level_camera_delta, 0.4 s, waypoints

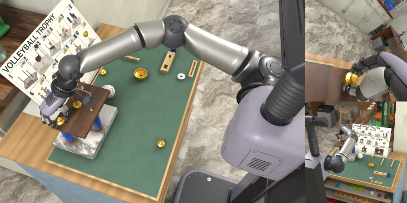R -293 689 398, 0 100 0, -84 0 -54, 18, tips 12 21 104, 20 53 106, 5 52 105, -8 35 48. Base. Camera 866, 0 83 56, 100 1 0

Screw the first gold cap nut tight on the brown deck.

R500500501500511500486t504519494i498487495m500491496r500500500 B500500500
